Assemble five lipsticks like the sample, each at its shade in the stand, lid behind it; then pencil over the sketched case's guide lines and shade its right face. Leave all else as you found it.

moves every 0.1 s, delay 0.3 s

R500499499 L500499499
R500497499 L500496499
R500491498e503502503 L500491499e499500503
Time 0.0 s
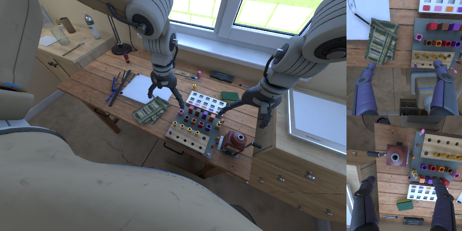C557 R562592306500600500407500537126t500426646i500574647e595504266 L491595329500600500593500463126t500575646i500426647e442500323

R500483498e505500504 L500484498e498496506
R500478499e503494504 L500478498e499491505
R499473499e501490503 L499473499e499487503
R499475498e500489502 L499474499e499486502
R500478498e500488502 L500477499e501486502
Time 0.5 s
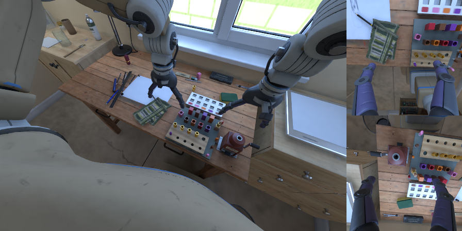C557 R563589305500600500407500538126t500426646i500574647e597505265 L492591329500600500593500462126t500575646i500426647e442500324

R500479499e499487502 L500479499e501486502
R500479499e499486502 L500479499e501486502
R500479499e499485502 L500479498e501486502
R500479498e499483501 L499479498e501486502
R500478498e498481501 L500479499e501486502
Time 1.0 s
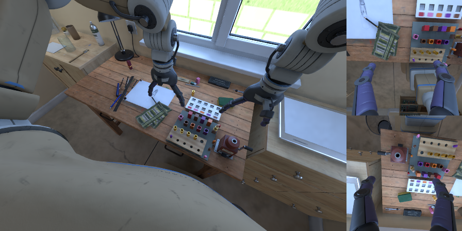C557 R563591310500600500407500537126t500426646i500574647e598513272 L492594334500600500593500463126t500575646i500426647e441507329

R500479499e498481501 L500479499e501486502
R499478499e498480501 L500478499e501486502
R499481499e499481501 L499481498e501489503
R500488498e499486501 L500487498e502495504
R500495498
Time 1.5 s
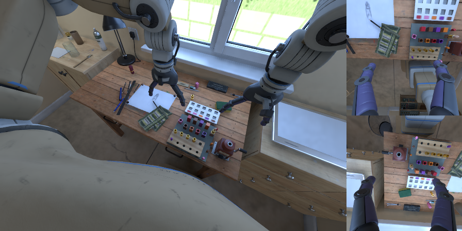C558 R562589307500600500407500538126t500426646i500574647e596512268 L491591331500600500593500462126t500575646i500426647e440508327

hold
R500498499
hold
hold
B500500499
